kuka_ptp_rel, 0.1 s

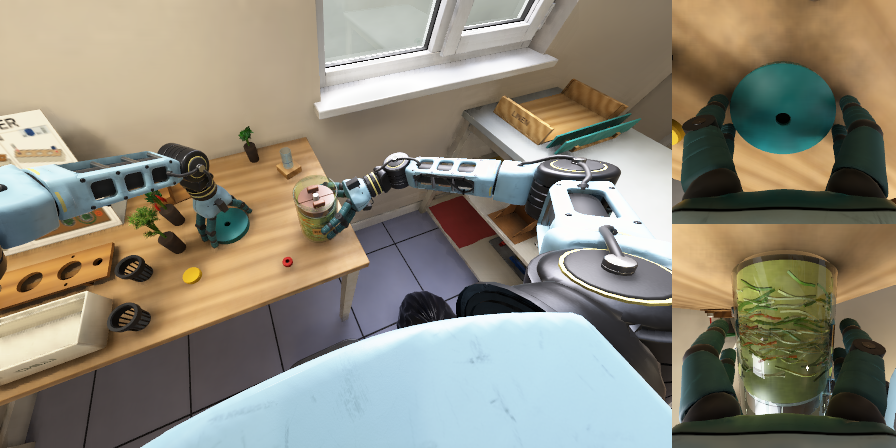R joints 58 62 -85 94 -28 48 -11, 460 -122 71, 5 93 -37, -100 5 0, 112, tips 19 -66 131, 19 66 131, -19 66 131, -19 -66 131. L joints 97 17 -127 68 -69 62 -10, 559 126 19, 0 1 -100, 60 -80 0, 112, tips 19 66 131, 19 -66 131, -19 -66 131, -19 66 131. Torso joints 730. Base. Camera 120 -27 556, 50 -20 -84, -37 -93 0

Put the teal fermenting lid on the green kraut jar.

R: GRIP(108.5)
R: SET_thumb({thumb_x 0.0, thumb_y 6.2, thumb_z 0.1})
R: SET_index({index_x 0.0, index_y -5.7, index_z -0.2})
R: SET_middle({middle_x 0.0, middle_y -5.3, middle_z -0.3})
R: SET_ring({ring_x 0.0, ring_y 5.6, ring_z -0.2})
L: PTP_REL {A1 0.04, A2 0.05, A3 0.04, A4 0.11, A5 -0.02, A6 0.14, A7 -0.43}
L: GRIP(108.9)
L: SET_thumb({thumb_x 0.0, thumb_y -5.6, thumb_z -0.4})
L: SET_index({index_x 0.0, index_y 5.9, index_z -0.1})
L: SET_middle({middle_x 0.0, middle_y 5.9, middle_z -0.1})
L: SET_ring({ring_x 0.0, ring_y -5.9, ring_z -0.1})
